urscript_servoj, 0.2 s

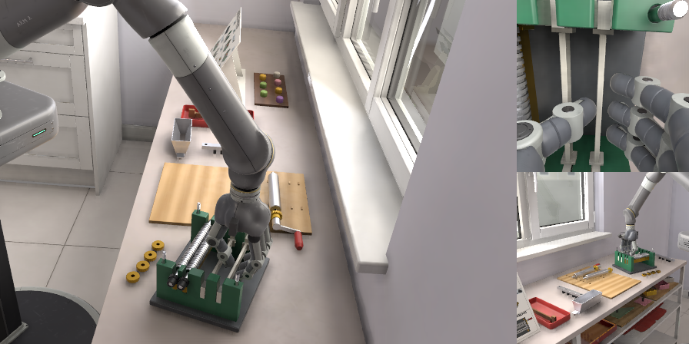R joints -16 49 1 94 -12 43 -3, 620 169 84, 0 0 -100, 99 16 0, 11, tips 0 -19 176, 30 16 178, 0 16 178, -30 15 178. Torso joints 781. Base. Camera 961 -597 858, -32 78 -54, 89 44 10
servoj([-0.2784, 0.8512, 0.0199, 1.6460, -0.2180, 0.7463, -0.0462])
rq_move(236)
set_thumb([0.000, -0.019, 0.176])
set_index([0.030, 0.016, 0.178])
set_middle([0.000, 0.016, 0.178])
set_ring([-0.030, 0.015, 0.178])
set_torso([0.781])
set_base([0.000, 0.000, 0.0000])

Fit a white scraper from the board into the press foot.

servoj([-0.2768, 0.8271, 0.0200, 1.6501, -0.2236, 0.7710, -0.0552])
set_thumb([0.000, -0.019, 0.175])
set_ring([-0.030, 0.016, 0.178])
